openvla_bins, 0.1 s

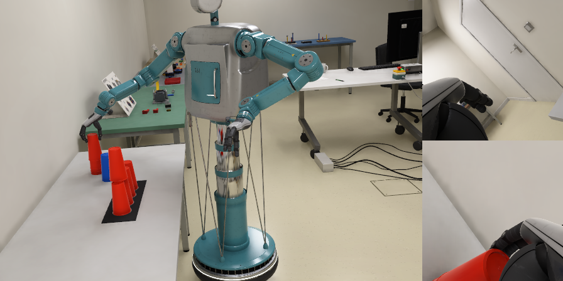R -615 -8 2273, 7 95 31, -95 15 -26, 52, tips 15 12 125, 21 78 126, 4 78 125. L 77 39 1612, -12 98 -18, 36 21 91, 96, tips 15 12 123, 21 -106 124, 4 -106 125. Base. Camera 826, -7 -95 -30

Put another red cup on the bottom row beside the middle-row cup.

126 110 122 128 128 128 98 128 128 128 128 128 128 128 128 128 128 128 128 128 128 128 255 128 128 128 128 128 128 128 128 128 128 128 128
